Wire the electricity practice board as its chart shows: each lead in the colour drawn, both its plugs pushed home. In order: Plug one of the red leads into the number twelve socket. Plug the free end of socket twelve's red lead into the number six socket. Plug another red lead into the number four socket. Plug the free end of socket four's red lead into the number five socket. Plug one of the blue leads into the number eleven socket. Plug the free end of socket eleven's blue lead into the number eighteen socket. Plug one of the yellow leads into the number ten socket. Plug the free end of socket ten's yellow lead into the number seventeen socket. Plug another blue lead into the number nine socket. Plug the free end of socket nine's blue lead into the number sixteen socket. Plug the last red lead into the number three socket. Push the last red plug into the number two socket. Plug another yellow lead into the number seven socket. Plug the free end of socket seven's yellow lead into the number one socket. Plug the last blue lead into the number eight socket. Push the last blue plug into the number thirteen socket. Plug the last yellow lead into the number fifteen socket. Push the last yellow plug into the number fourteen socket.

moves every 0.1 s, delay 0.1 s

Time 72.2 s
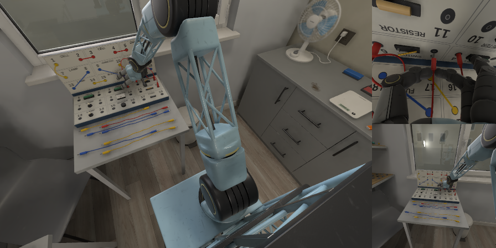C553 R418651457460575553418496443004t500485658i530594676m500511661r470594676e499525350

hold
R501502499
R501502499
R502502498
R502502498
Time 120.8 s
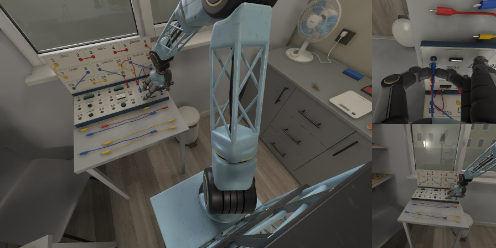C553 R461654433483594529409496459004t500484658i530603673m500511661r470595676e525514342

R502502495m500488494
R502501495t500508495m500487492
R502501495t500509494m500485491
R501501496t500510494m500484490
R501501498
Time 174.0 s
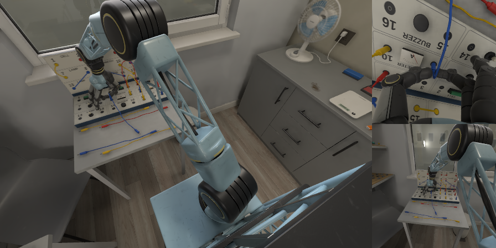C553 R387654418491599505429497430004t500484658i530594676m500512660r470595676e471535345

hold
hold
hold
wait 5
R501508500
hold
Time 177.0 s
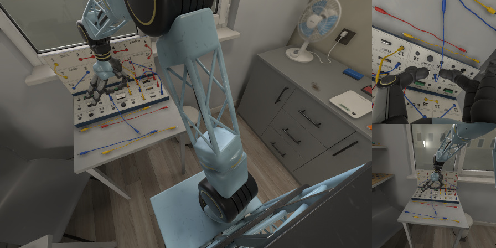C553 R414627398494600499429495430021t500476658i530625657m500521660r470625657e495512325

R517502488498500498500
hold
hold
hold
hold
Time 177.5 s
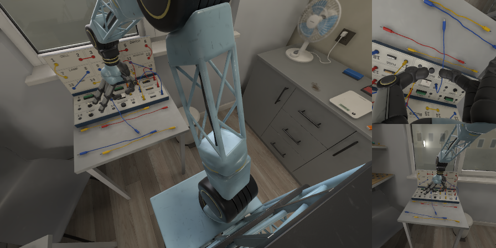C553 R423628391496600496429495430021t500476658i530625657m500521660r470625657e499509320

R503508493496499497500t500502500m500499500
R506517485491498493500t500502499i500499501m500498499r500499501
R509531474485497486500t500501500i500499500m500499500r500499500
R511541464480496482500t500501499m500498499r500499501
R513547459479495481500t500503499i500497503m500495498r500496503
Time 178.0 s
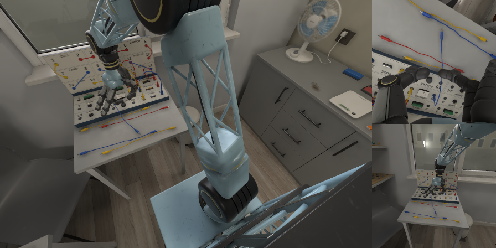C553 R425635385507599484430494429019t500478658i530624658m500520659r470624657e494512326

R514545460481496484500t500501500i500503497m500500501r500504496
R511536470488497489500t500500501i500504497m500501501r500503497
R507525481494498494500i500504496
R503512490
hold
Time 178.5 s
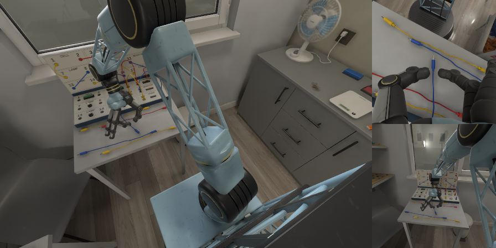C553 R432656367532586461433491426017t500479658i530623658m500519660r470624657e481524337

hold
R500500500
hold
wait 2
R501507500
R501516499500499500500
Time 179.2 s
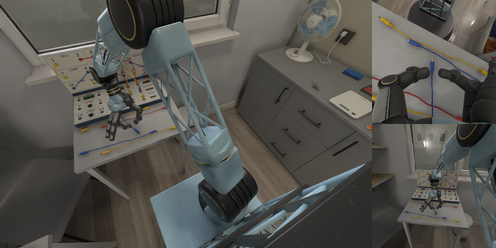C553 R432657367532586461433491426018t500478658i530624657m500519660r470625657e481525338

R500522499
R500522500500499500500
R501518500
R500512500
R500505499
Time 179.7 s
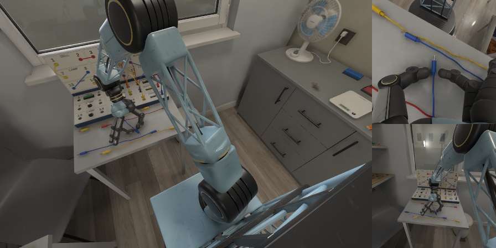C553 R432667366533586460434491425018t500478658i530624657m500519660r470625657e477529342

hold
hold
R500502500
Rt500499501
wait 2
R499502500t500503501m500497500
Rt500504501m500495500
Rt500504501
Rt500504501m500495500
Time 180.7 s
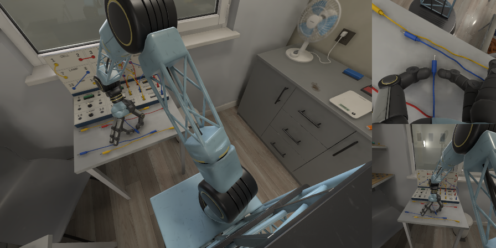C553 R432668366533586461434491425014t500480657i530624657m500517660r470625657e477529342

Rm500495500
Rt500503501m500495500
Rt500503501m500495500
R500501499t500500499m500498499
R500497499t500501499i500496503m500495497r500496504
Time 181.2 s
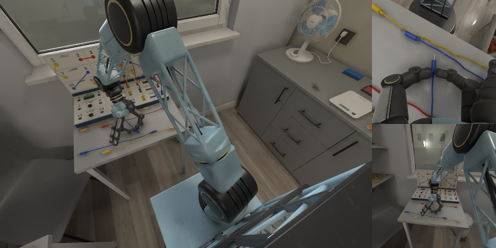C553 R432668367533586461434491425005t500484658i530624657m500512661r470625657e477529342

R499491501501500502500t500501498i500494505r500493506
R499477508504503505500t500504498i500494505m500494497
R497465517508506508500i500494505r500494505e522475479
R494464532515511514500i500492506r500492506
R491469544522514519500t500505498i500492506m500493497r500492506
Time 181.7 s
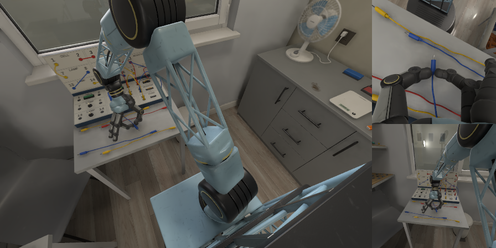C553 R431659370525590465432491428004t500483658i530618662m500511660r470618663e483523337

R492476551526516521500t500506497i500492505m500492496r500492506
R491483551527516520500i500492505m500491495r500492505
R490487550528515518500t500507496i500492505m500490494
R491490550528515516500i500492505m500489494r500497502
R491494545527513514500t500508496i500492504m500488494r500497502
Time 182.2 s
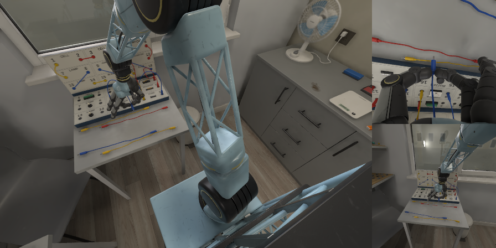C553 R425647397488599507416494446004t500484658i530606670m500511660r470606671e497511323

R491503536523510511500i500494503m500488493r500496502
R493509525517506508500t500509495i500495502m500487493r500498501
R495510516511503505500i500497502m500486492r500498501
R498507509507502503500i500497502r500497501
R500504503
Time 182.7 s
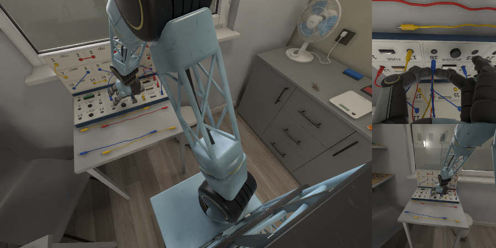C553 R421649415475586544409494459004t500484658i530597675m500511660r470603673e489511317

Ri500498501r500497502
R501501500t500506497i500498501m500490495r500495502
Rt500505497m500493496
Rr500498501
Rr500498500
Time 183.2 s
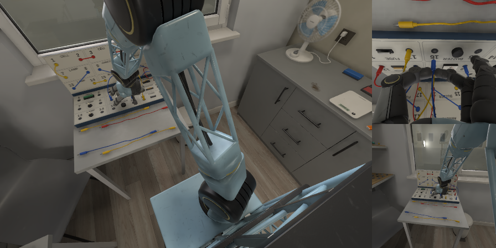C553 R421649415474585546409494459004t500484659i530595676m500511661r470596676e488511316

hold
hold
R499499501494500497500
R498498502487499493500e507505520
R499498504482499491500m500492496r500501500
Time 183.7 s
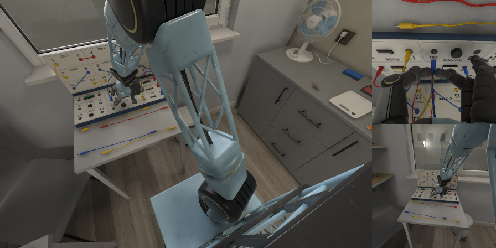C553 R421649416477588541409495459004t500484658i530594677m500511661r470594676e489511318

R497498502479499490500t500506497m500490495
R498498502484499492500t500507496m500489494
R498499501492499496500t500508496m500488493
Rt500509495
Rt500506497i500499500m500491495r500499501
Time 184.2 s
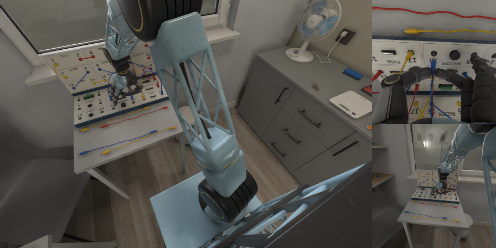C553 R420649416489598518409497459004t500484659i530594677m500511661r470595676e489516329

Rt500505497m500492496
hold
Ri500501499
hold
hold
R501502499
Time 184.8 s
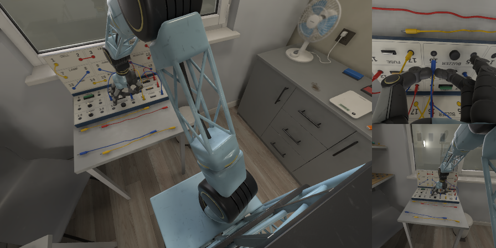C553 R420649416489598517409497459004t500484659i530594676m500511661r470594677e489516330

R502504498
R502505498500500501500
R501504498
R501502499
hold
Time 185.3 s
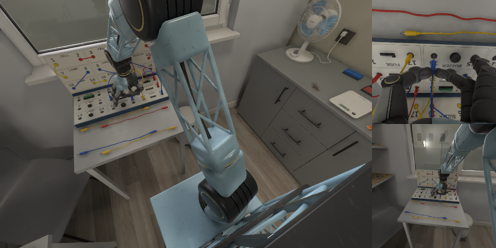C553 R420650415488598517409496459004t500484659i530594676m500511661r470594677e489516330

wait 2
Rt500506497r500500499
R500501500
R500502500
R500503500r500501500
hold
R501502500
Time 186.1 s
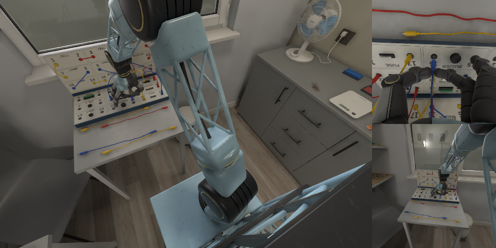C553 R421651415488598518409496459004t500484659i530594676m500511661r470594676e489517330

R501502499
R501502498m500491495
R501502498t500507496m500490494
R501502498t500508495m500488493
R501502498t500509495m500487492
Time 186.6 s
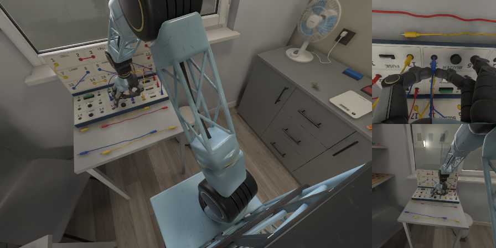C553 R421652415488598518409496459004t500484659i530594676m500511661r470595676e489517330

R501502497t500510494m500485491
R501502497t500511493m500484490
R501502497
R501502496
R501502496
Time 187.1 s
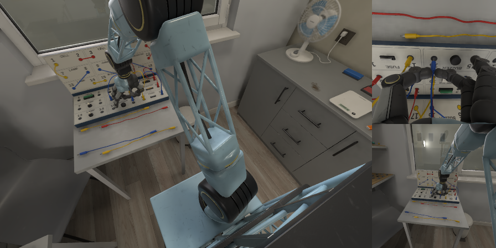C553 R421652414488598518409496459004t500484659i530594676m500511661r470594676e489516329

R501503496
R501502496
R501502496
R501502496
R501502497
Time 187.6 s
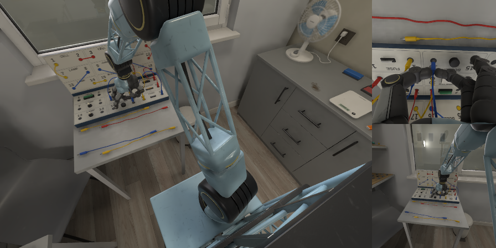C553 R422652412488598518409496459004t500484658i530594676m500511661r470594676e489515328

hold
R500502499
hold
hold
R500502499
